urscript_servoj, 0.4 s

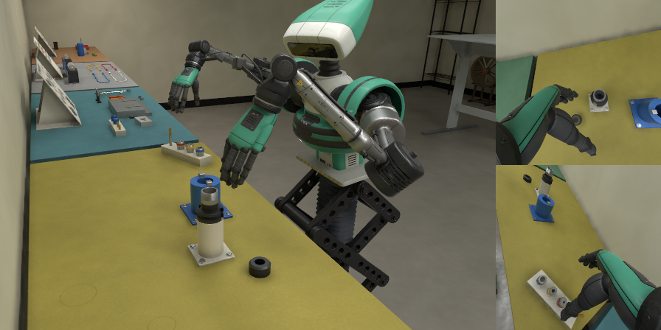R joints 107 99 -77 119 111 -74 -19, 400 -351 1067, 0 0 -100, 76 65 0, 96, tips 15 -12 123, 21 106 124, 4 106 125, -13 107 122, -28 104 102. L joints 72 60 -26 100 77 -110 54, 491 322 1108, -22 -38 -90, -88 -33 35, 96, tips 15 12 123, 21 -106 124, 4 -106 125, -13 -107 122, -28 -104 102. Torso joints 229. Base. Camera 851 1095 1443, -40 -84 -37, -91 42 2
servoj([1.8591, 1.7348, -1.3468, 2.0781, 1.9419, -1.2851, -0.3288]) # right
rq_move(0) # right
set_thumb([0.015, -0.012, 0.123]) # right
set_index([0.021, 0.106, 0.124]) # right
set_middle([0.004, 0.106, 0.125]) # right
set_ring([-0.013, 0.107, 0.122]) # right
set_little([-0.028, 0.104, 0.102]) # right
servoj([1.2581, 1.0515, -0.4579, 1.7371, 1.3364, -1.9232, 0.9484]) # left
rq_move(0) # left
set_thumb([0.015, 0.012, 0.123]) # left
set_index([0.021, -0.106, 0.124]) # left
set_middle([0.004, -0.106, 0.125]) # left
set_ring([-0.013, -0.107, 0.122]) # left
set_little([-0.028, -0.104, 0.102]) # left
set_torso([0.229])
set_base([0.000, 0.000, 0.0000])

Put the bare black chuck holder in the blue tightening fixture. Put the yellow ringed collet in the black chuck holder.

servoj([1.8598, 1.7339, -1.3462, 2.0770, 1.9427, -1.2856, -0.3286]) # right
servoj([1.5761, 0.9642, -0.8707, 1.7030, 1.2825, -1.9113, 1.1707]) # left
set_base([0.000, 0.000, -0.0001])
